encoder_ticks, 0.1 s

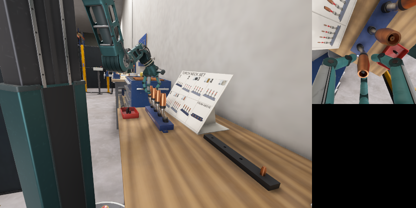R joints -95 21 92 -32 -87 -130, 95 453 137, 0 0 -100, -77 -64 0, 43, tips 0 -30 152, 26 15 152, -25 15 152. Torso joints 813. Base. Camera 415 -341 283, -32 91 -26, 94 34 4
962,2283,3090,1685,1056,566,43,0,-30,152,26,15,152,-25,15,152,813,0,0,2048

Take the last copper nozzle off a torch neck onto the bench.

963,2284,3090,1685,1056,566,37,0,-26,152,22,13,152,-22,13,152,813,0,0,2048
